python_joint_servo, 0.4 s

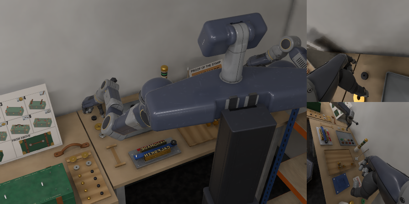R joints 87 71 -74 108 97 -80 -33, 400 -298 1106, 0 0 -100, 62 78 0, 20, tips 17 22 106, 17 71 107, 6 44 75, -10 40 66, -22 39 60. L joints 33 47 -53 43 1 -62 71, 623 409 841, 0 0 -100, -54 -84 0, 62, tips 15 6 125, 15 -99 125, 6 -44 74, -10 -41 66, -21 -40 60. Torso joints 685. Base. Camera -804 438 2147, 73 -17 -66, -23 -97 0
right.servo_j([1.518, 1.239, -1.286, 1.893, 1.691, -1.392, -0.581])
right.gripper.move(0.020)
right.move_thumb(0.017, 0.022, 0.106)
right.move_index(0.017, 0.071, 0.107)
right.move_middle(0.006, 0.044, 0.075)
right.move_ring(-0.010, 0.040, 0.066)
right.move_little(-0.022, 0.039, 0.060)
left.servo_j([0.568, 0.823, -0.918, 0.745, 0.015, -1.080, 1.235])
left.gripper.move(0.062)
left.move_thumb(0.015, 0.006, 0.125)
left.move_index(0.015, -0.099, 0.125)
left.move_middle(0.006, -0.044, 0.074)
left.move_ring(-0.010, -0.041, 0.066)
left.move_little(-0.021, -0.040, 0.060)
torso.move(0.685)
base.move(0.000, 0.000, 0.000)

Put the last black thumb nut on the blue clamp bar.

right.move_thumb(0.017, 0.023, 0.106)
right.move_ring(-0.010, 0.040, 0.067)
right.move_little(-0.021, 0.039, 0.060)
left.servo_j([0.525, 0.823, -0.911, 0.641, 0.008, -1.002, 1.264])
left.gripper.move(0.037)
left.move_thumb(0.015, -0.012, 0.111)
left.move_index(0.016, -0.078, 0.108)
left.move_middle(0.006, -0.044, 0.073)
left.move_ring(-0.010, -0.041, 0.065)
left.move_little(-0.022, -0.040, 0.059)
